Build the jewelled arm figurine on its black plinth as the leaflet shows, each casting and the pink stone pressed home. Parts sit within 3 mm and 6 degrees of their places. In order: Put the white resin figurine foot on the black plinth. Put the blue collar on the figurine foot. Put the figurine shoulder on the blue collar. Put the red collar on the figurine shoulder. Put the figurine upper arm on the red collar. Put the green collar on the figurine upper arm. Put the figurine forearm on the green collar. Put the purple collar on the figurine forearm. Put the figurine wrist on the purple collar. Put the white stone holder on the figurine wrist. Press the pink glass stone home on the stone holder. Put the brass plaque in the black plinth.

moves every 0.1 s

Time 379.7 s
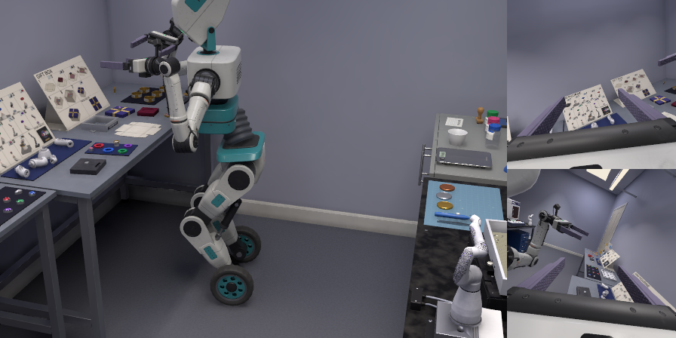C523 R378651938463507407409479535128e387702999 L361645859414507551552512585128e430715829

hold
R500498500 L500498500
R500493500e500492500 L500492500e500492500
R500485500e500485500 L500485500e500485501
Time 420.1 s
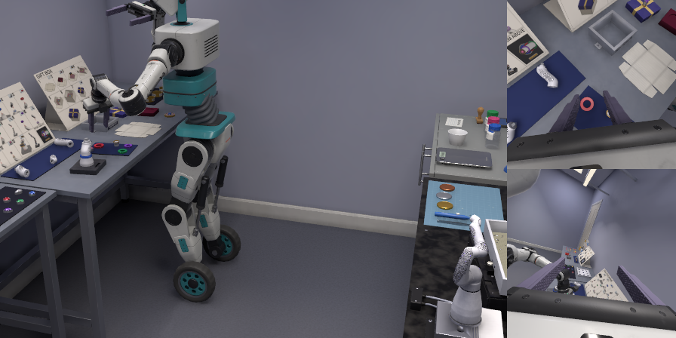C523 R347621960446507416417479552128e377672999 L323737924481591537577491563057e380679838

L503515484487492497500
L503512486489493499500
L502508489492495500500
L502504493495497500500
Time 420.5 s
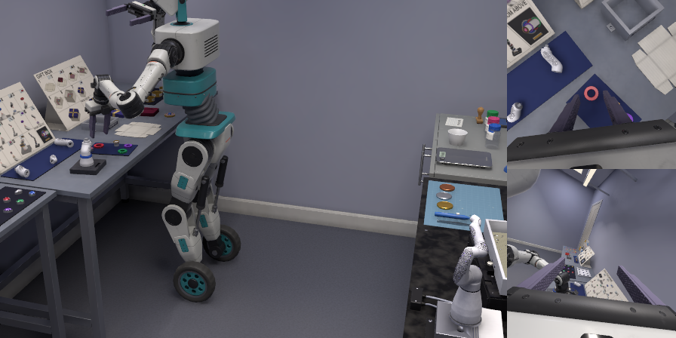C523 R347621960446507416417479552128e377672999 L324741919480596522571499571057e378682841

hold
hold
L500500500500500500500
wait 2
L499504501
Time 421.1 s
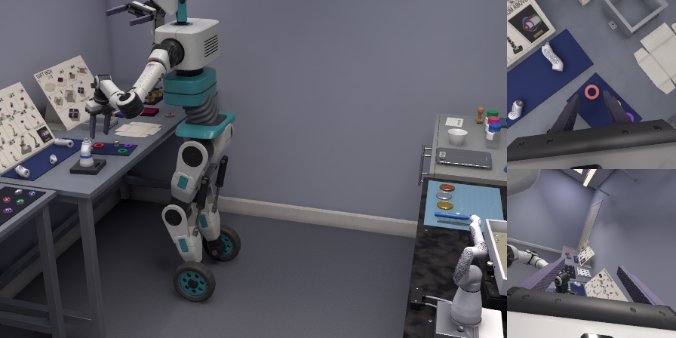C523 R347621960446507416417479552128e377672999 L324742918480596520570500571057e377683841

L498508502
L497514504
L496518505
L497518504500499500500
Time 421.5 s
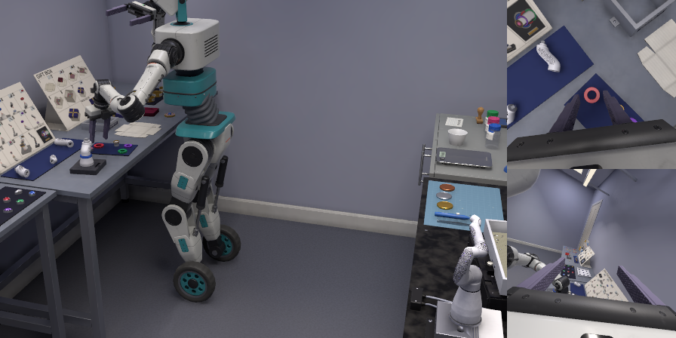C523 R347621960446507416417479552128e377672999 L323748920480596520570500571057e377687843

L497516503
L497514503
L498511503
L498507501
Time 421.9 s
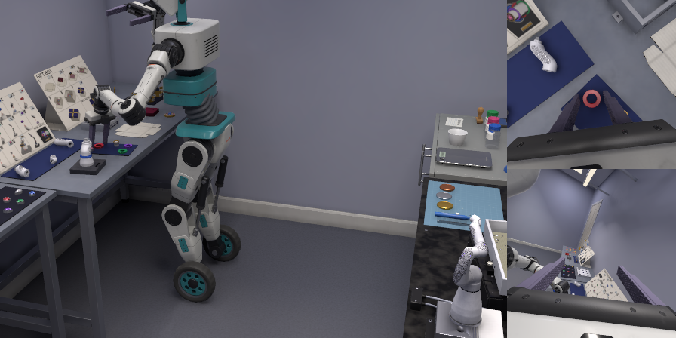C523 R347621960446507416417479552128e377672999 L322754921480596520570500572057e378691846

L499504501
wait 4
L500500500500500500460
L500501500500500500460
L500501500500500500460
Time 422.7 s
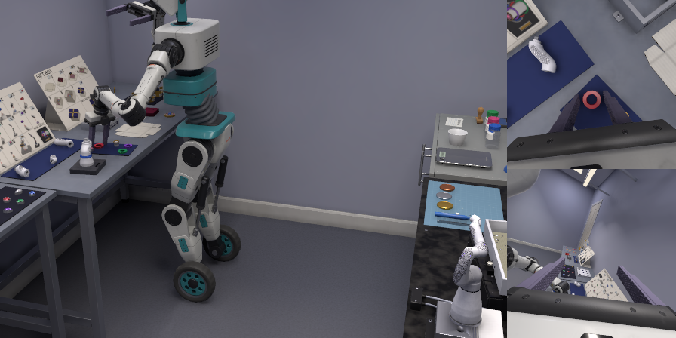C523 R347621960446507416417479552128e377672999 L321755921480596520570500572057e378691846

hold
hold
L500500500500500500460
L500500500500500500490
L500500500500500500490
L500500500500500500490
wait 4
L500496500
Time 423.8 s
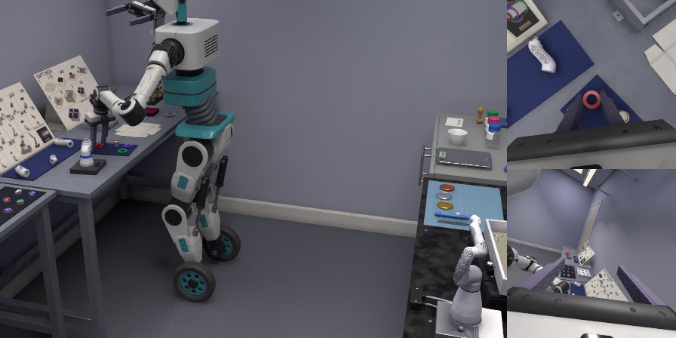C523 R347621960446507416417479552128e377672999 L321755921480596520570500572041e378691846

L500491500
L499484498500498500500
L497477496501496500500
L495471492501492500500
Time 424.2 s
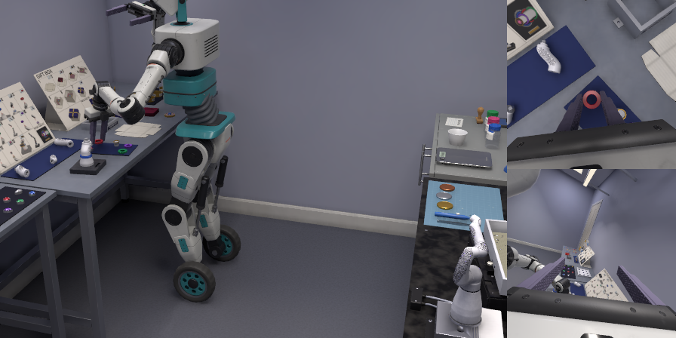C523 R347621960446507416417479552128e377672999 L321748920479596520568500574041e377689845

L494468488502489500500
L493469482502486499500
L493471477503484499500e506478488
L493474472502483499500
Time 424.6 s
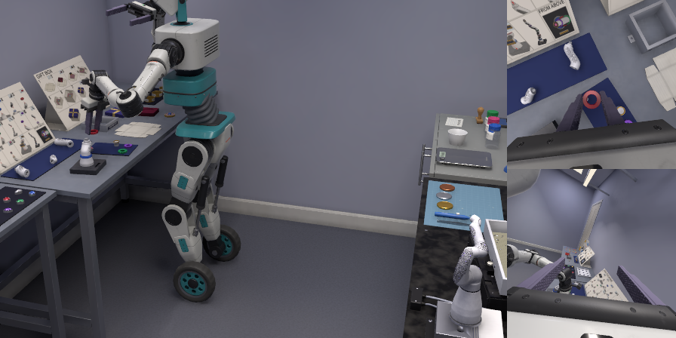C523 R347621960446507416417479552128e377672999 L318734913475595519551496586041e378680840

L495476468501483499500
L497478465501482499500e519489490
L499480462500482499500e523509497
L501483458499482499500
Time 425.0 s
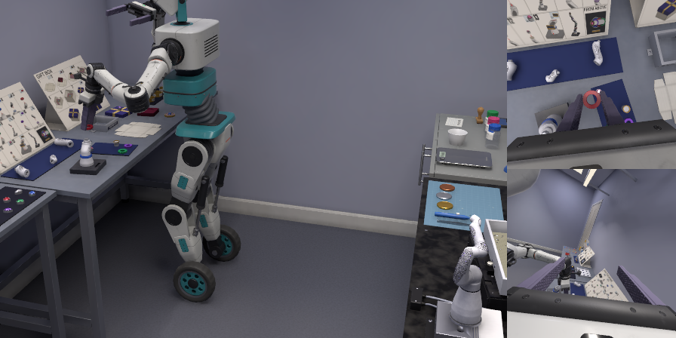C523 R347621960446507416417479552128e377672999 L317724898472595514527493596041e386676836

L503485455498482499500
L507488453497483499500
L509491452496483499500
L510497457496485499500e521509502
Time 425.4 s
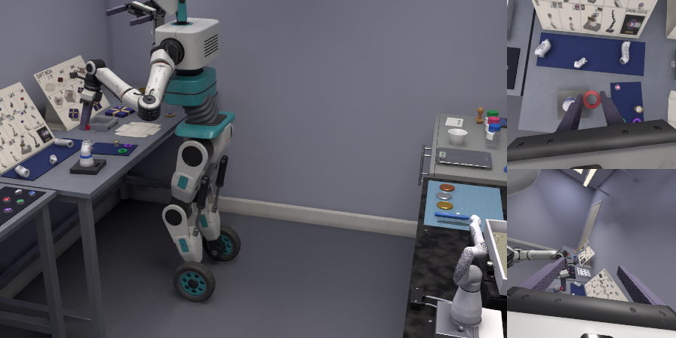C523 R347621960446507416417479552128e377672999 L320719878471596504501496600041e397684837

L510503464496488499500e521500498
L508508474497492499500e518498498
L505510484498495500500
L502509493
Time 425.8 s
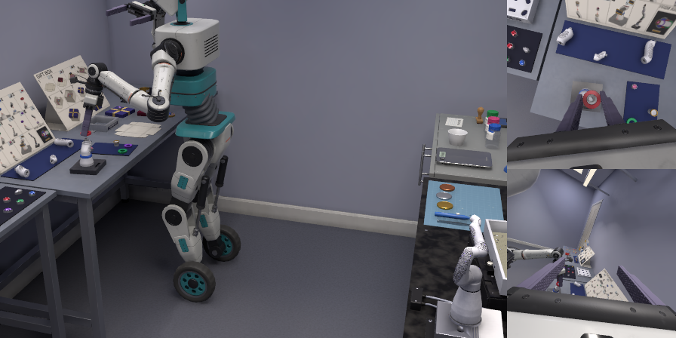C523 R347621960446507416417479552128e377672999 L323721866472596497488499599041e405685837

L500507498
L500504500
hold
hold
hold
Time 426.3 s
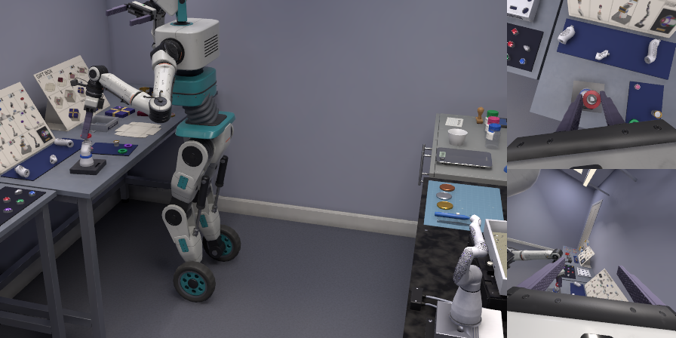C523 R347621960446507416417479552128e377672999 L323723866471596496487500599041e406685838

hold
L500501501
L500503501
L500506501
L500508500
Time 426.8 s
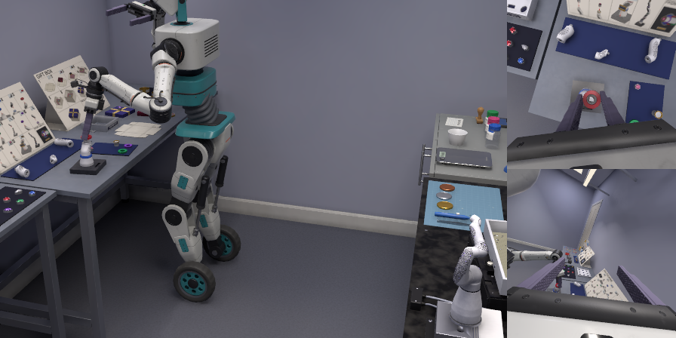C523 R347621960446507416417479552128e377672999 L323725866471596496487500599041e406686838

L500509500
L501509500
L500508500
L500505500501500500500
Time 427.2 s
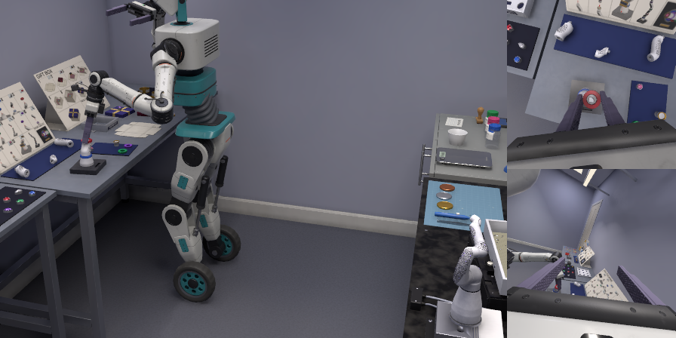C523 R347621960446507416417479552128e377672999 L323729866471596497487500599041e408687839

L500503500
L500501500
hold
hold
L500501500500500500510
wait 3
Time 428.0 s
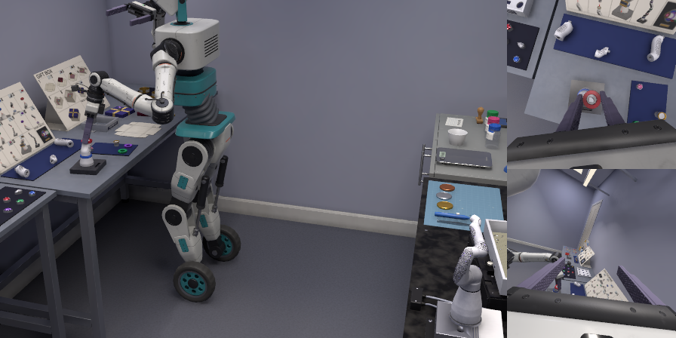C523 R347621960446507416417479552128e377672999 L323729866471596497487499599045e408687839

hold
hold
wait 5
L499499500
hold
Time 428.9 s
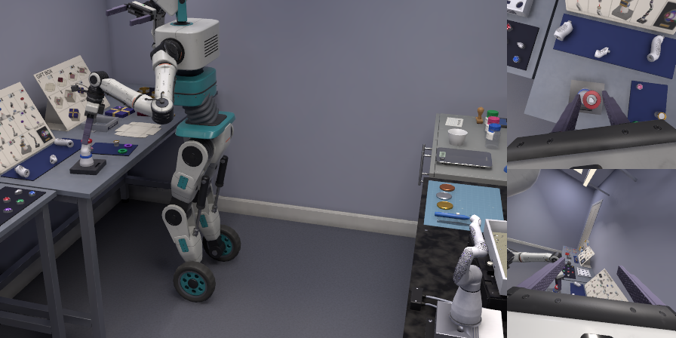C523 R347621960446507416417479552128e377672999 L323729866471596497487499599051e408687839

hold
hold
L501497500
L501493500
L498489501501501500500
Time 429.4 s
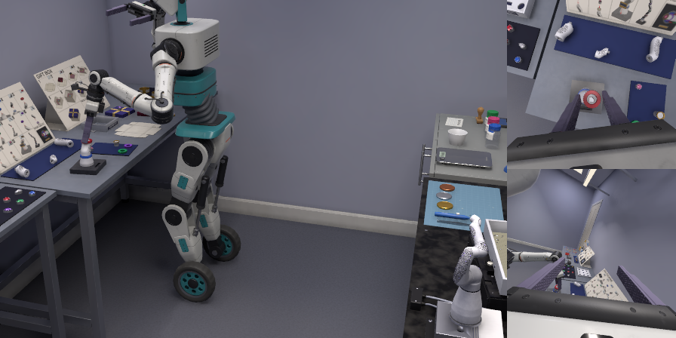C523 R347621960446507416417479552128e377672999 L323727866471596497487499599051e408687839

L494487502502503500500
L485489503503506501500
L475493504504509502500
L466500504504513502500
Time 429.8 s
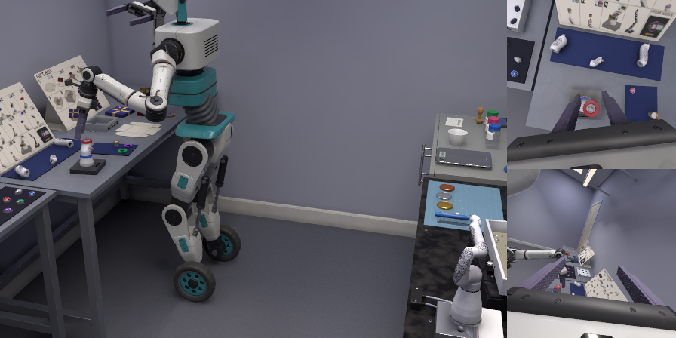C523 R347621960446507416417479552128e377672999 L315723868470595505498494600051e402684837

L460507503504516502500
L458511500503518503500
L459513496501518504500
L461513492499518504500
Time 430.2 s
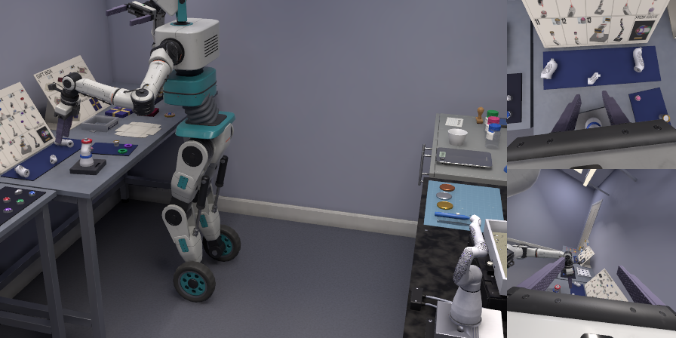C523 R347621960446507416417479552128e377672999 L297728867470594516525492596051e391677835

L463513488497518504500
L468512486496516504500
L473511485495514504500
L475510482494513504500
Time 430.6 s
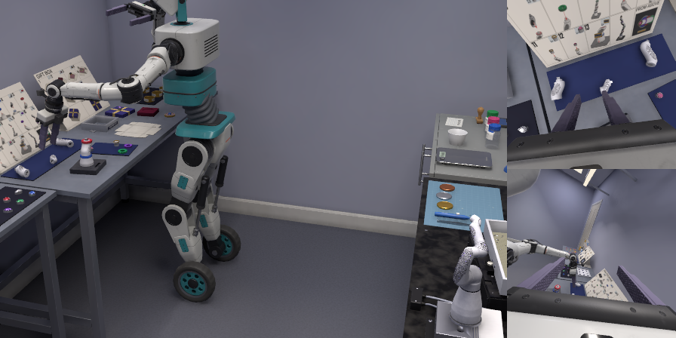C523 R347621960446507416417479552128e377672999 L284733860470594517547499588051e380666834

L476510479493513503500e482510509
L476510478492514503500
L477511476491514502500
L478510473489514501500
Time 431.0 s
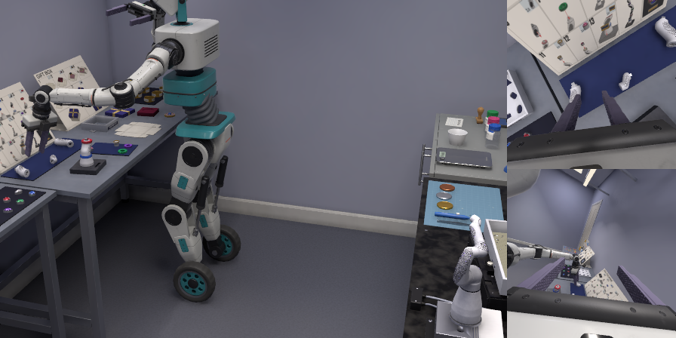C523 R347621960446507416417479552128e377672999 L274737849470595512564511576051e371672840

L481508474489513501500
L485507478490510500500
L490505483492507500500
L494503489494505500500
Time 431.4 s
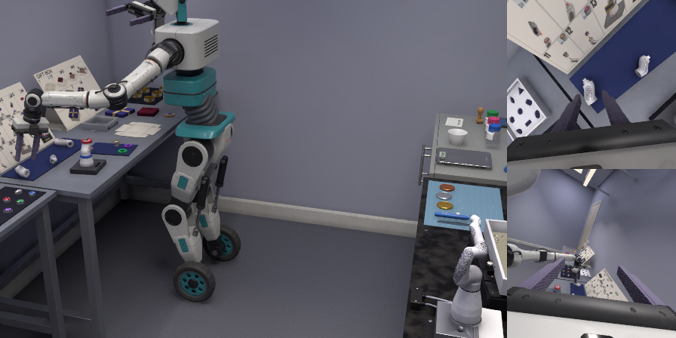C523 R347621960446507416417479552128e377672999 L268740841471596504575519564051e363676845

L497501495
hold
hold
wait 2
L499504500500500500496
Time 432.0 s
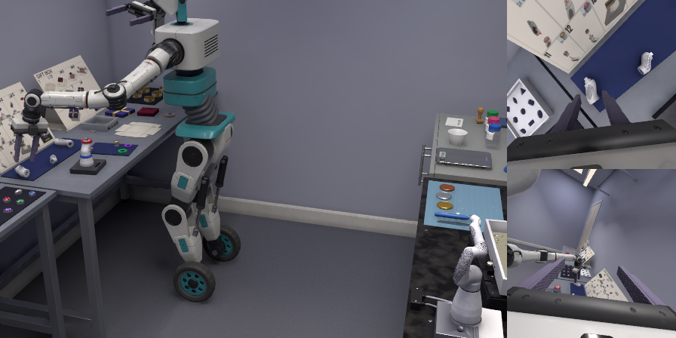C523 R347621960446507416417479552128e377672999 L268740840471596503575521562051e362676846

L497508500
L495514500
L494518501500499501500
L494518501
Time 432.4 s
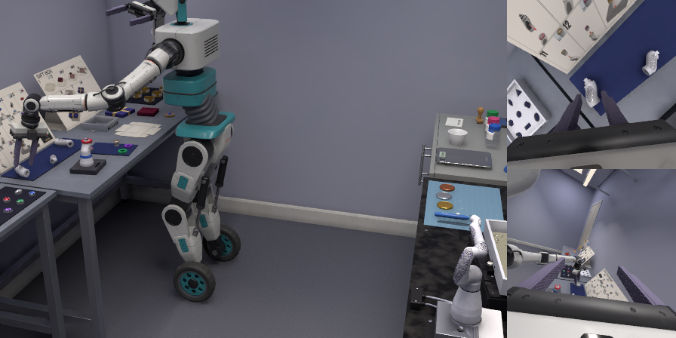C523 R347621960446507416417479552128e377672999 L266745840471596503575521563047e360678848

L495517500
L495513500
L497511501
L498507500
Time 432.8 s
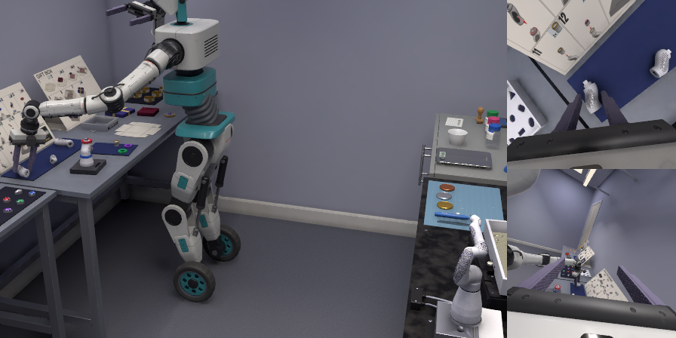C523 R347621960446507416417479552128e377672999 L264751840471596503575521563047e358681851

L498505500
hold
hold
hold
hold
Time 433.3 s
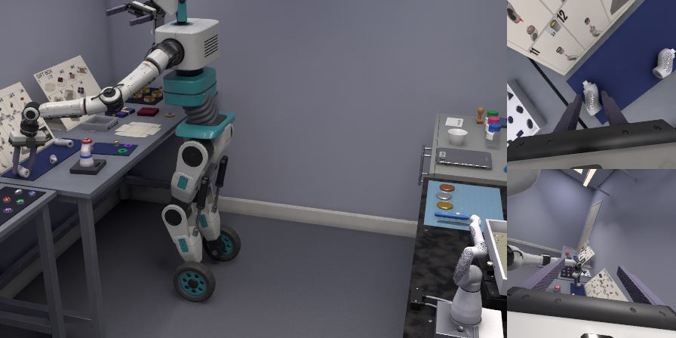C523 R347621960446507416417479552128e377672999 L264753840471596503575521563047e357681852

hold
L500500500500500500460
L500500500500500500460
L500500500500500500460
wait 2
L500500500500500500467
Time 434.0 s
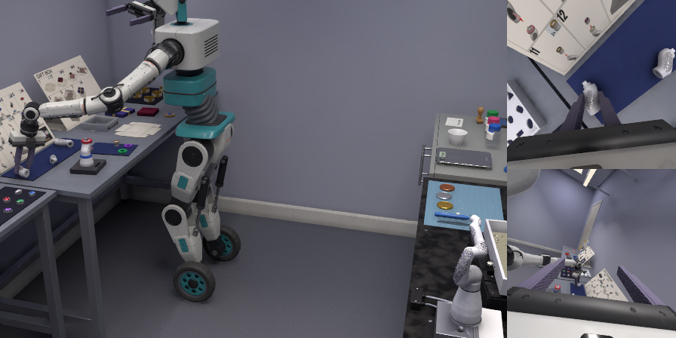C523 R347621960446507416417479552128e377672999 L264753840471596503575521563032e357681852

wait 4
L500496500
L500492501
L498485504
L496480509501501501500
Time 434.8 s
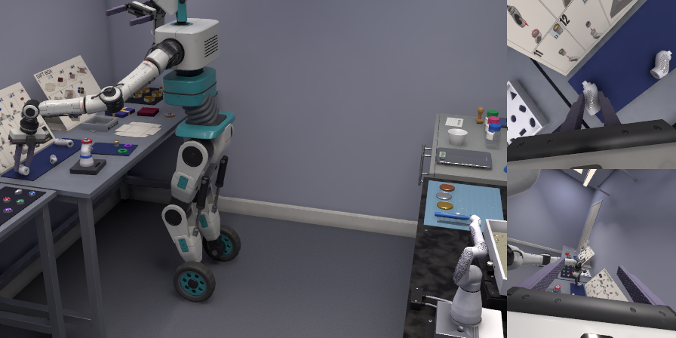C523 R347621960446507416417479552128e377672999 L263749841471596503575521563032e357680851

L493476517502503502500
L490474525502504504500
L487475532502505507500
L486477536503506510500
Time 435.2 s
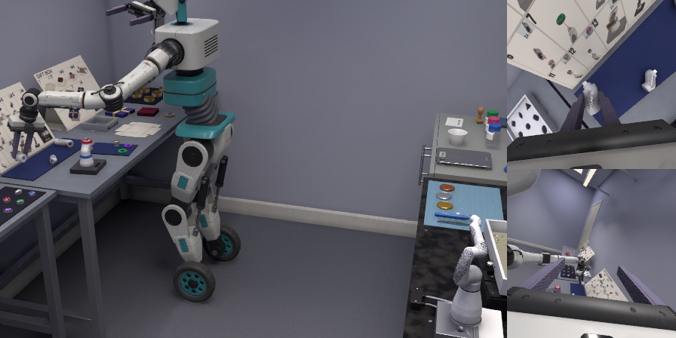C523 R347621960446507416417479552128e377672999 L259739851465593506577525559032e358678850

L486478538504507512500e509505496
L488478538505508513500
L490478539505508514500
L491477540505507515500
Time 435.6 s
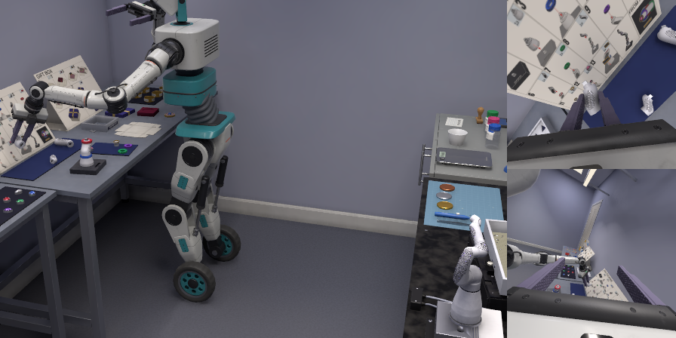C523 R347621960446507416417479552128e377672999 L254729868449584516577537553032e362680847

L494478540506506515500
L496479539507506515500
L498480537508505515500
L500480535508505514500
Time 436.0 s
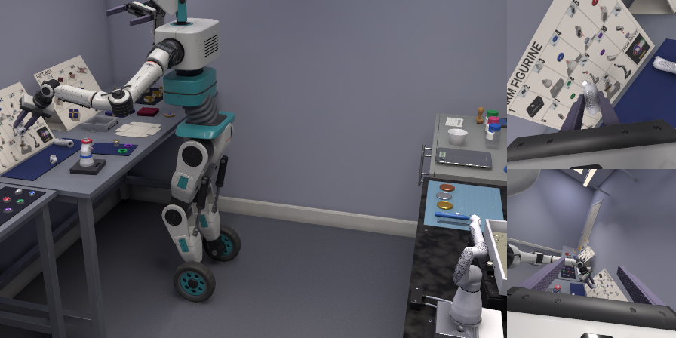C523 R347621960446507416417479552128e377672999 L251720885433568528571549550032e368681845

L501482531507504513500e512511499
L502484527506503511500
L502489519505502508500
L502493511504501505500
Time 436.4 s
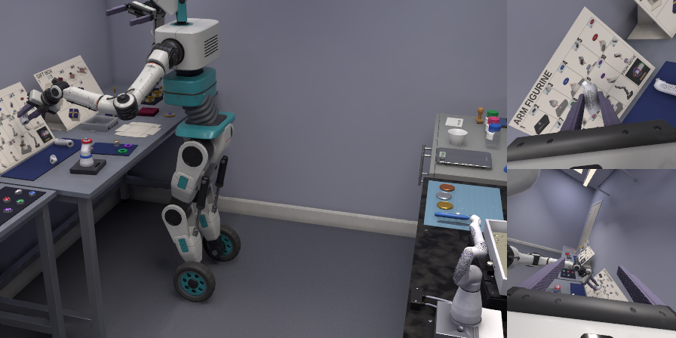C523 R347621960446507416417479552128e377672999 L252713897424554537565556552032e373685844

L501497506
hold
hold
hold
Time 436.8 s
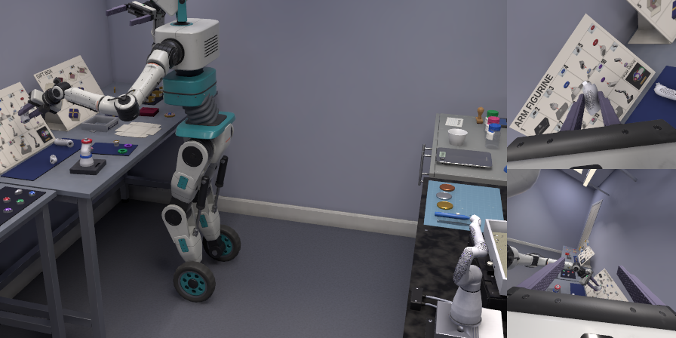C523 R347621960446507416417479552128e377672999 L252712898423551538564556553032e373686845

B495500505
B484500518
L502498498500500501500 B469499535
B455498549
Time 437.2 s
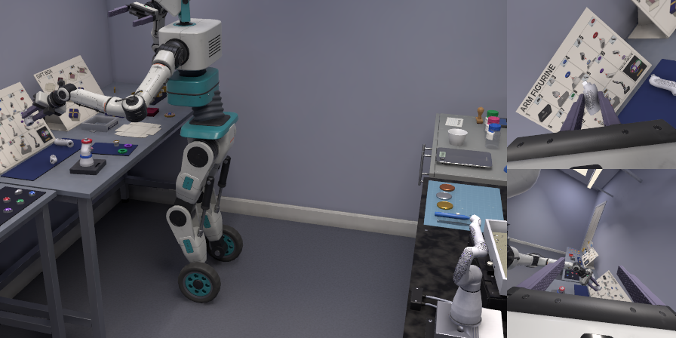C523 R353622954450507413414479547128e378672999 L262712887421552534561556556032e386686840

R503499498 L503498498 B448497558
B447497559
L500500500 B453498553
B464499541
